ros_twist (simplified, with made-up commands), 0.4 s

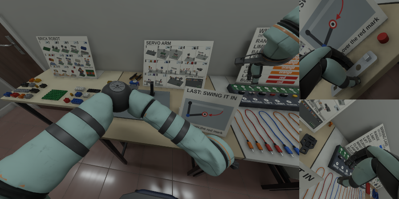R 569 -310 1031, -9 -29 -95, 95 -32 1, 32, tips 13 17 105, 18 61 105, 3 62 106. L 406 -134 813, 2 -1 -100, -100 3 -2, 25, tips 13 -18 105, 18 -56 105, 4 -56 105. Base. Head 9 32. Camera 210 12 1266, 68 13 -72, 15 -99 -4

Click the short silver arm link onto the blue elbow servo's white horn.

right_twist: {linear: {x: 0.000, y: 0.000, z: 0.000}, angular: {x: 0.00, y: 0.00, z: 0.00}}
right_gripper: {position: 0.032}
right_thumb: {thumb_x: 0.000, thumb_y: 0.000, thumb_z: 0.000}
right_index: {index_x: 0.000, index_y: 0.000, index_z: 0.000}
right_middle: {middle_x: 0.000, middle_y: 0.000, middle_z: 0.000}
left_twist: {linear: {x: -0.001, y: 0.000, z: 0.012}, angular: {x: 0.00, y: 0.00, z: 0.00}}
left_gripper: {position: 0.008}
left_thumb: {thumb_x: 0.001, thumb_y: -0.026, thumb_z: -0.007}
left_index: {index_x: -0.001, index_y: 0.018, index_z: -0.005}
left_middle: {middle_x: 0.000, middle_y: 0.012, middle_z: -0.003}
cmd_vel: {linear: {x: 0.000, y: 0.000}, angular: {z: 0.000}}
head: {pan: 0.00, tilt: 0.00}
